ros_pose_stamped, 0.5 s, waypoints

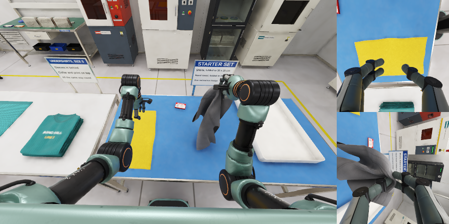R 581 -238 527, 82 -1 -57, 57 0 82, 0, tips 0 -10 143, 12 7 144, -12 6 144. L 586 176 302, 0 0 -100, -99 12 0, 38, tips 0 28 146, 12 -27 146, -12 -27 146. Base. Head 1 51. Camera 131 1 898, 62 1 -78, 2 -100 0
right_pose: {position: {x: 0.5811, y: -0.2380, z: 0.5272}, orientation: {x: 0.627, y: 0.627, z: 0.324, w: 0.330}}
right_gripper: {position: 0.0000}
right_thumb: {thumb_x: 0.0000, thumb_y: -0.0100, thumb_z: 0.1433}
right_index: {index_x: 0.0115, index_y: 0.0065, index_z: 0.1438}
right_middle: {middle_x: -0.0115, middle_y: 0.0063, middle_z: 0.1438}
left_pose: {position: {x: 0.5859, y: 0.1761, z: 0.3017}, orientation: {x: -0.663, y: 0.748, z: 0.001, w: 0.001}}
left_gripper: {position: 0.0376}
left_thumb: {thumb_x: 0.0000, thumb_y: 0.0278, thumb_z: 0.1456}
left_index: {index_x: 0.0115, index_y: -0.0267, index_z: 0.1463}
left_middle: {middle_x: -0.0115, middle_y: -0.0270, middle_z: 0.1463}
base: {forward: 0.0000, left: 0.0000, turn_left: 0.000}
head: {pan: 0.018, tilt: 0.897}

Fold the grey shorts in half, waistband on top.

right_pose: {position: {x: 0.5807, y: -0.2380, z: 0.5279}, orientation: {x: 0.627, y: 0.626, z: 0.324, w: 0.330}}
right_thumb: {thumb_x: 0.0000, thumb_y: 0.0066, thumb_z: 0.1345}
right_index: {index_x: 0.0115, index_y: -0.0039, index_z: 0.1390}
right_middle: {middle_x: -0.0115, middle_y: -0.0040, middle_z: 0.1389}
left_pose: {position: {x: 0.5858, y: 0.1762, z: 0.3018}, orientation: {x: -0.663, y: 0.748, z: 0.001, w: 0.001}}
left_gripper: {position: 0.0374}
left_thumb: {thumb_x: 0.0000, thumb_y: 0.0280, thumb_z: 0.1461}
left_index: {index_x: 0.0115, index_y: -0.0266, index_z: 0.1464}
left_middle: {middle_x: -0.0115, middle_y: -0.0277, middle_z: 0.1460}
